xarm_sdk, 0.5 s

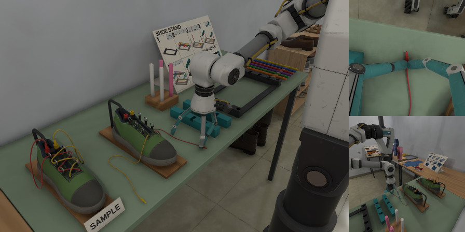R 375 -175 813, 0 0 -100, 41 91 0, 70, tips 0 -5 199, 4 4 198, -99 57 192. Camera -10 487 1419, 51 -67 -54, -80 -61 1
arm.set_servo_cartesian([375.2, -175.4, 812.6, -179.8, 0.0, 155.7])
arm.set_gripper_position(341)
arm.move_thumb(0.0, -4.6, 198.8)
arm.move_index(4.4, 3.6, 198.4)
arm.move_middle(-99.0, 57.2, 192.1)

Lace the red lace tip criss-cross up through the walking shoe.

arm.set_servo_cartesian([375.5, -174.8, 812.0, -179.8, 0.0, 155.7])
arm.set_gripper_position(322)
arm.move_thumb(0.0, 1.4, 197.8)
arm.move_index(-1.7, -3.3, 195.3)
arm.move_middle(-98.8, 57.3, 192.2)
